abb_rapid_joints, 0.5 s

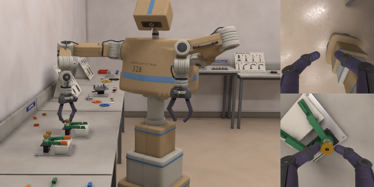R joints 96 41 -108 96 -74 2 153, 403 -310 90, 0 0 -100, 99 -15 0, 27, tips 0 -22 146, 0 22 147. L joints 124 49 -123 116 -74 16 -101, 350 340 190, -1 0 -100, 27 -96 0, 27, tips 0 22 146, 0 -22 146. Torso joints 526. Base. Camera 1701 1043 602, -81 -55 -20, -56 83 1
T_ROB_R: MoveAbsJ [95.6,40.5,-108.4,95.6,-74.2,2.1,153.4], vmax, fine, tool0;
T_ROB_R: g_MoveTo 27.0;
T_ROB_R: Set_thumb [0.0,-21.9,145.6];
T_ROB_R: Set_index [0.0,21.7,146.9];
T_ROB_L: MoveAbsJ [123.7,48.8,-123.1,116.4,-74.1,15.6,-100.9], vmax, fine, tool0;
T_ROB_L: g_MoveTo 27.3;
T_ROB_L: Set_thumb [0.0,22.2,145.9];
T_ROB_L: Set_index [0.0,-21.7,146.3];
Set_torso [526.0];
Set_base [0.0,0.0,0.0];

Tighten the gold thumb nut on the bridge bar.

T_ROB_R: MoveAbsJ [100.7,39.4,-116.1,97.0,-69.0,5.3,110.3], vmax, fine, tool0;
T_ROB_R: g_MoveTo 31.5;
T_ROB_R: Set_thumb [0.0,-23.6,145.8];
T_ROB_R: Set_index [0.0,23.7,146.9];
T_ROB_L: MoveAbsJ [124.2,48.8,-123.0,116.5,-74.4,16.0,-100.9], vmax, fine, tool0;
T_ROB_L: g_MoveTo 27.7;
T_ROB_L: Set_thumb [0.0,22.9,145.8];
T_ROB_L: Set_index [0.0,-21.8,146.3];
Set_torso [523.1];
Set_base [-0.1,0.0,0.0];
